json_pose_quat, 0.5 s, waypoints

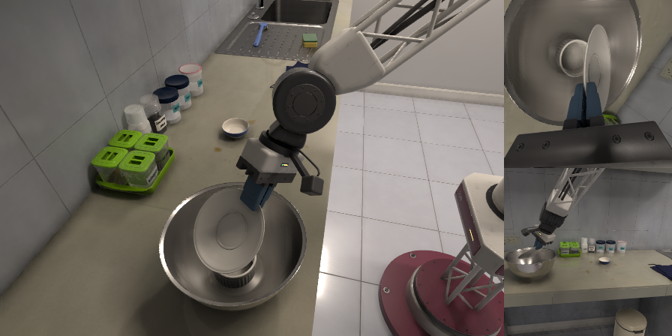R 742 447 179, 32 42 -85, 52 67 53, 3. Camera 638 800 592, 21 -71 -68, -97 -26 -2
{"arm": {"position": [0.742, 0.447, 0.179], "rotation": [0.087, 0.308, 0.911, 0.261], "gripper": 0.003}}

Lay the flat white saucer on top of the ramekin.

{"arm": {"position": [0.740, 0.452, 0.127], "rotation": [0.089, 0.303, 0.911, 0.264], "gripper": 0.000}}
